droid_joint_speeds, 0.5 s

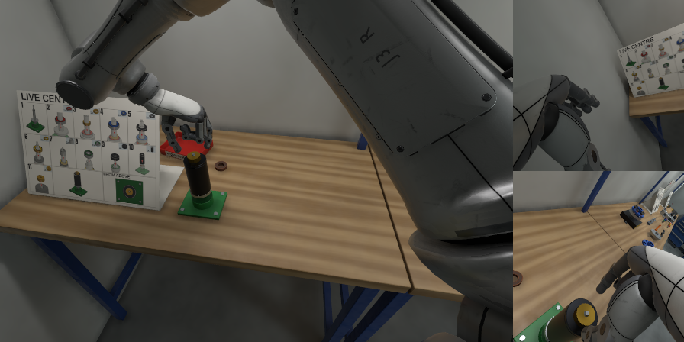R joints 128 17 -125 81 132 -88 160, 635 -48 213, 0 0 -100, -17 -99 0, 32, tips 13 18 134, 17 85 136, 7 46 75, -11 45 66. L joints 18 108 28 104 106 -94 26, 460 524 500, 0 0 -100, -100 0 0, 104, tips 9 10 133, 25 -112 135, 7 -113 135, -11 -113 131. Torso joints 710. Base. Head -20 41. Camera 134 -25 556, 70 -26 -66, -34 -94 0

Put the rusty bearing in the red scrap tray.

[-0.08, 0.39, -0.08, 0.50, -1.09, 0.71, -0.89, 0.67, 0.000, 0.000, 0.000, 0.000, -0.002, 0.000, 0.000, 0.001, 0.003, 0.000, -0.001, 0.006, 0.00, 0.01, -0.01, -0.01, 0.01, 0.01, 0.00, 0.00, 0.000, 0.000, 0.000, 0.000, 0.000, 0.000, 0.000, 0.000, 0.000, 0.000, 0.000, 0.000, -0.002, 0.000, 0.000, 0.000, 0.00, 0.00]
